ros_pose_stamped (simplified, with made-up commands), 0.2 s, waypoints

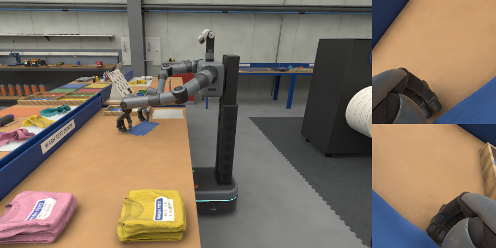R 543 85 25, -24 9 -97, 90 -34 -26, 29, tips 17 25 123, 26 70 124, 6 70 125, -15 70 121. L 640 279 25, -23 12 -97, -87 43 26, 28, tips 17 -24 124, 26 -69 124, 6 -69 124, -15 -70 121. Base. Camera 299 1761 606, -4 -94 -35, -100 4 1
right_pose: {position: {x: 0.5429, y: 0.0853, z: 0.0247}, orientation: {x: -0.815, y: -0.565, z: 0.075, w: 0.105}}
right_gripper: {position: 0.0286}
right_thumb: {thumb_x: 0.0171, thumb_y: 0.0246, thumb_z: 0.1235}
right_index: {index_x: 0.0256, index_y: 0.0697, index_z: 0.1245}
right_middle: {middle_x: 0.0056, middle_y: 0.0697, middle_z: 0.1250}
right_ring: {ring_x: -0.0146, ring_y: 0.0699, ring_z: 0.1213}
left_pose: {position: {x: 0.6398, y: 0.2795, z: 0.0248}, orientation: {x: 0.523, y: -0.842, z: -0.114, w: 0.067}}
left_gripper: {position: 0.0283}
left_thumb: {thumb_x: 0.0166, thumb_y: -0.0245, thumb_z: 0.1236}
left_index: {index_x: 0.0255, index_y: -0.0691, index_z: 0.1244}
left_middle: {middle_x: 0.0056, middle_y: -0.0694, middle_z: 0.1244}
left_ring: {ring_x: -0.0146, ring_y: -0.0697, ring_z: 0.1208}
base: {forward: 0.0000, left: 0.0000, turn_left: 0.000}

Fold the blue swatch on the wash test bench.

right_pose: {position: {x: 0.5428, y: 0.0850, z: 0.0256}, orientation: {x: -0.815, y: -0.565, z: 0.075, w: 0.105}}
right_gripper: {position: 0.0292}
right_thumb: {thumb_x: 0.0171, thumb_y: 0.0242, thumb_z: 0.1235}
right_index: {index_x: 0.0259, index_y: 0.0700, index_z: 0.1245}
right_middle: {middle_x: 0.0056, middle_y: 0.0699, middle_z: 0.1249}
right_ring: {ring_x: -0.0148, ring_y: 0.0701, ring_z: 0.1212}
left_pose: {position: {x: 0.6406, y: 0.2792, z: 0.0254}, orientation: {x: 0.523, y: -0.842, z: -0.113, w: 0.067}}
left_gripper: {position: 0.0299}
left_thumb: {thumb_x: 0.0167, thumb_y: -0.0238, thumb_z: 0.1239}
left_index: {index_x: 0.0259, index_y: -0.0693, index_z: 0.1244}
left_middle: {middle_x: 0.0056, middle_y: -0.0693, middle_z: 0.1246}
left_ring: {ring_x: -0.0149, ring_y: -0.0698, ring_z: 0.1207}
base: {forward: -0.0001, left: 0.0000, turn_left: 0.000}
